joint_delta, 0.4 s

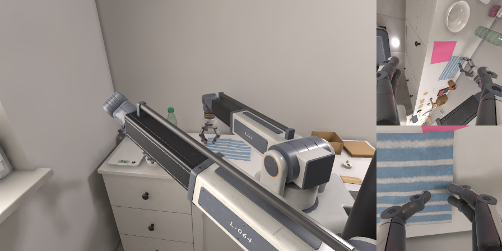R joints 61 87 176 0 -87 -55, 340 -693 835, 1 0 -100, 99 -11 1, 27, tips 0 -22 145, 12 21 146, -12 21 146. L joints -35 102 232 33 -92 139, 521 -327 1039, -21 -52 -83, 23 -85 47, 126, tips 0 75 145, 12 -74 147, -12 -74 147. Torso joints 601. Camera 242 363 1478, 18 -87 -46, -98 -18 -5

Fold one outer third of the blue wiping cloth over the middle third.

R498480502500521502501t500500500i500500500m500501500
